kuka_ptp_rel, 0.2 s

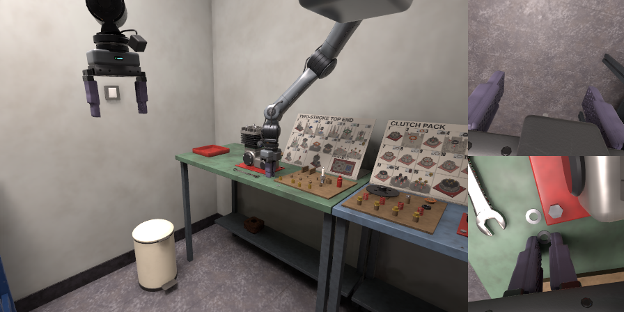R joints 43 25 -96 53 -42 -17 -63, 411 -234 12, 0 0 -100, -8 -100 0, 14. L joints 8 84 -22 117 -80 -11 118, 325 458 361, 0 0 -100, 0 -100 0, 94. Torso joints 699. Base. Camera -265 686 403, 68 -68 -25, -71 -70 -1

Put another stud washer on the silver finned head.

R: PTP_REL {A1 1.43, A2 3.34, A3 0.88, A4 6.73, A5 -2.51, A6 -2.44, A7 2.32}
R: GRIP(0.0)
L: PTP_REL {A1 0.04, A2 -0.08, A3 0.00, A4 -0.01, A5 -0.06, A6 -0.04, A7 0.01}
